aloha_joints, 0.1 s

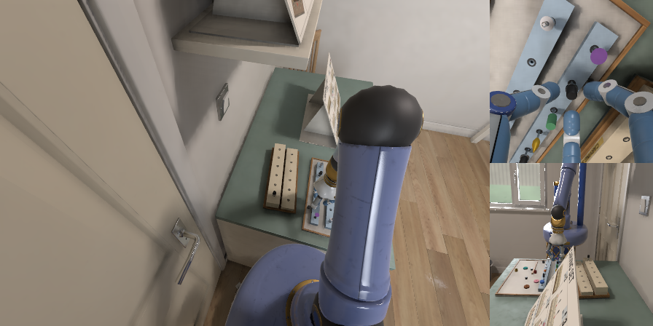R joints -21 33 -24 125 28 27 -116, 429 -1 68, 0 -1 -100, -1 100 -1, 28, tips 0 -22 147, 19 11 147, -19 11 146. Torso joints 587. Base. Camera 11 172 782, 57 17 -80, 28 -96 0
[-0.370, 0.573, -0.425, 2.185, 0.495, 0.476, -2.018, 0.20, 0.000, -0.022, 0.147, 0.019, 0.011, 0.147, -0.019, 0.011, 0.146, 0.587, 0.000, 0.000, 0.000]

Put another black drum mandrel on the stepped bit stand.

[-0.364, 0.604, -0.417, 2.184, 0.540, 0.452, -2.057, 0.20, 0.000, -0.022, 0.147, 0.019, 0.011, 0.147, -0.019, 0.011, 0.146, 0.586, 0.000, 0.000, 0.000]
